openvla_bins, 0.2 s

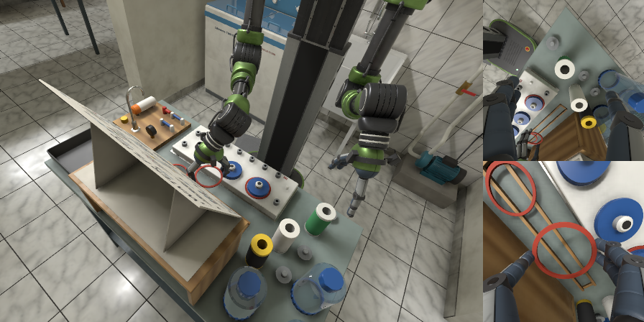R -111 49 804, -12 64 75, 90 -24 35, 88, tips 0 -52 145, 12 53 146, -12 53 146. L 273 68 640, -12 64 76, -1 76 -65, 126, tips 0 75 145, 12 -74 147, -12 -74 147. Base. Camera 750, 12 -64 -76

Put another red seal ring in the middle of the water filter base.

150 115 142 128 128 128 147 128 128 128 128 128 128 128 128 128 128 128 128 128 128 128 255 128 128 128 128 128 128 128 128 128 128 128 128
